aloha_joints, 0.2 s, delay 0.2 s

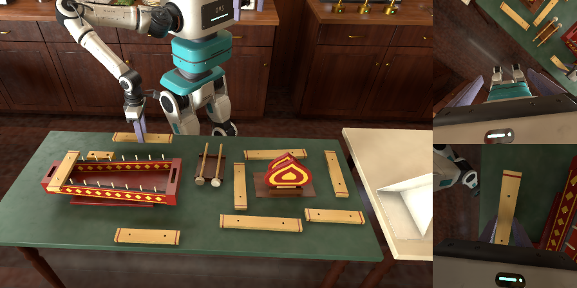R joints 55 120 -97 133 -104 52 -25, 161 -472 68, 0 0 -100, 66 -75 0, 41. L joints 123 9 -69 89 -55 112 -86, 305 -5 481, 0 0 -100, 0 -100 0, 128. Torso joints 376. Base. Camera 1018 -932 871, -51 53 -68, 72 69 0
[2.145, 0.149, -1.210, 1.551, -0.961, 1.963, -1.507, 1.00, 0.967, 2.101, -1.690, 2.321, -1.814, 0.901, -0.430, 0.32, 0.376, 0.000, 0.000, 0.000]

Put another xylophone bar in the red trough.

[2.142, 0.151, -1.212, 1.556, -0.963, 1.959, -1.505, 1.00, 1.037, 2.211, -1.490, 2.354, -1.599, 1.102, -0.455, 0.24, 0.378, 0.000, 0.000, 0.000]
